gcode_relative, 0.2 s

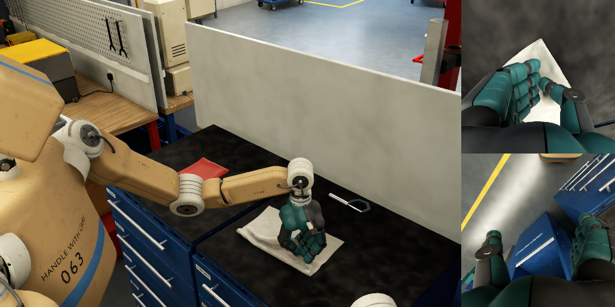R 660 -242 178, 0 0 -100, 0 100 0, 156, tips 0 -96 181, 43 93 184, 14 93 184, -14 93 184, -43 93 184. L 589 362 35, 1 0 -100, -96 -29 -1, 0, tips 0 13 180, 43 -6 183, 14 -5 183, -14 -6 183, -43 -5 183. Camera 521 -673 1001, -10 85 -52, 99 7 -7

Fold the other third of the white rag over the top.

T2 G91 G1 X-0.6 Y-0.2 Z3.7
T2 M100 (thumb) 0.0 8.7 5.1
T2 M100 (index) 0.0 -7.7 1.9
T2 M100 (middle) 0.0 -7.1 2.3
T2 M100 (ring) 0.0 -7.2 2.3
T2 M100 (little) 0.0 -7.1 2.3
